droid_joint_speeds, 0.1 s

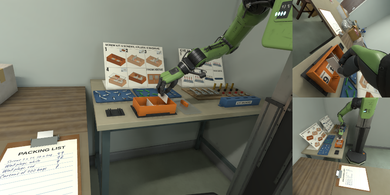R joints -42 53 134 -51 27, 318 -320 890, 15 -32 -93, 96 28 5, 0, tips 15 38 123, 23 53 125, 6 51 125, -10 43 56. Torso joints 773. Base. Camera 555 384 1156, -20 -90 -37, -98 17 11

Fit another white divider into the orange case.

[-0.01, -0.01, -0.07, 0.08, 0.00, 1.00, 0.000, 0.000, 0.000, 0.000, 0.000, 0.000, 0.000, 0.000, 0.000, 0.000, 0.000, 0.000, 0.000, 0.000, 0.000, 0.00]
